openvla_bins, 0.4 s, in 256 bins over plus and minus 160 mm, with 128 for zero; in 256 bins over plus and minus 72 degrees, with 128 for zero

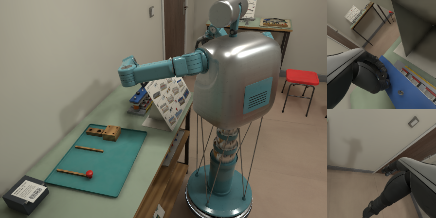R 267 -405 1734, 3 82 57, -50 -48 72, 96, tips 15 -12 123, 21 106 124, 4 106 125. L -124 -159 1614, 3 83 56, -52 49 -70, 17, tips 16 -32 123, 24 -65 125, 6 -64 124. Base. Camera 898, -3 -82 -57

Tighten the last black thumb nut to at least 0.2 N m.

128 128 128 128 128 128 255 128 128 128 128 128 128 128 128 128 129 128 129 130 192 172 4 128 123 126 128 131 127 128 131 126 128 128 128
